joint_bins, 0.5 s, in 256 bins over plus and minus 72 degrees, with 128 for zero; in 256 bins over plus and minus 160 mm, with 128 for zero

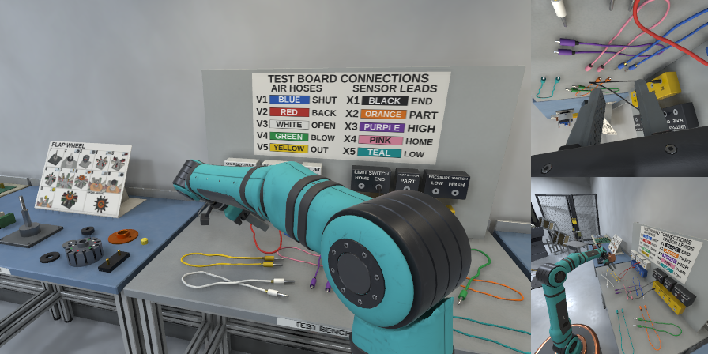R joints -43 6 96 -47 97 113, 608 290 159, 30 -70 -64, 92 39 1, 32. Base. Camera -167 163 563, 93 14 -33, 14 -99 -1

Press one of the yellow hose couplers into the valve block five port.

128 134 135 140 135 154 70 128 128 128
